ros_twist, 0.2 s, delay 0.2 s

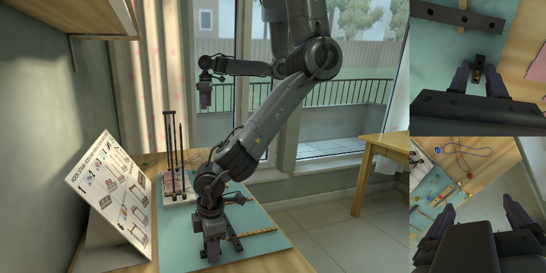R 343 -189 306, 0 0 -100, 0 -100 0, 94. L 184 437 23, 0 0 -100, -47 88 0, 34. Base. Camera 87 859 472, 24 -93 -30, -97 -24 -2

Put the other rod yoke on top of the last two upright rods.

right_twist: {linear: {x: 0.000, y: 0.000, z: 0.000}, angular: {x: 0.00, y: 0.00, z: 0.00}}
right_gripper: {position: 0.094}
left_twist: {linear: {x: 0.000, y: 0.000, z: 0.000}, angular: {x: 0.00, y: 0.00, z: 0.00}}
left_gripper: {position: 0.008}
cmd_vel: {linear: {x: 0.000, y: 0.000}, angular: {z: 0.00}}
